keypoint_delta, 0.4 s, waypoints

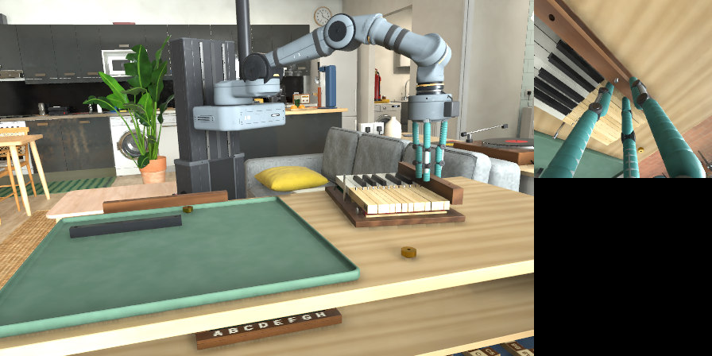R 402 220 991, 1 100 -4, 100 -1 5, 36. Base. Camera 303, -1 21 98, 100 4 0

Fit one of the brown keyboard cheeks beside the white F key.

R500502500508500500491500499 B500500500
